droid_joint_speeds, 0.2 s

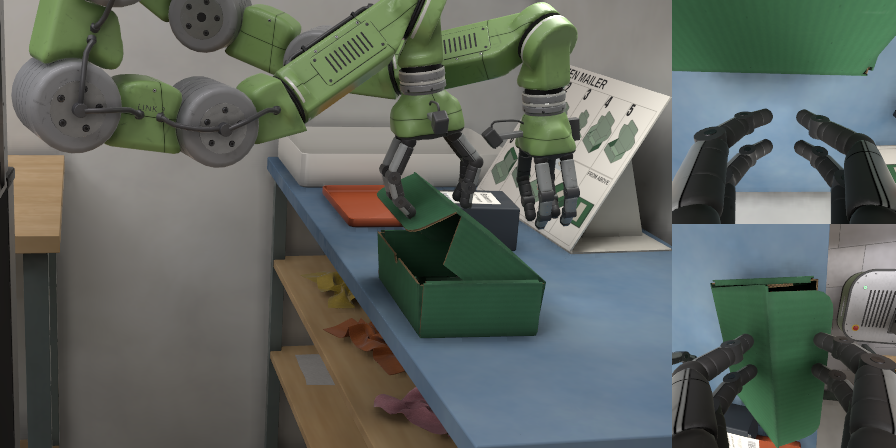R joints -20 -14 82 54 56 -147 -104, 507 -54 166, 17 1 -99, -98 -5 -17, 60, tips 19 -38 147, 18 38 146, -18 38 146, -18 -38 147. L joints -17 55 4 48 135 123 67, 694 18 129, 14 0 -99, -4 100 0, 23, tips 19 20 146, 18 -20 146, -18 -20 147, -18 19 146. Torso joints 740. Base. Camera 162 -1470 531, 15 95 -27, 99 -14 5

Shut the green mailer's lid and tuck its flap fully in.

[0.00, 0.00, 0.00, 0.00, 0.00, 0.00, 0.00, 0.52, 0.000, 0.000, 0.000, 0.000, 0.000, 0.000, 0.000, 0.000, 0.000, 0.000, 0.000, 0.000, -0.01, -0.14, -0.08, 0.07, 0.13, -0.23, 0.15, 0.81, 0.000, 0.000, 0.000, 0.000, 0.000, 0.000, 0.000, 0.000, 0.000, 0.000, 0.000, 0.000, 0.000, 0.000, 0.000, 0.00]
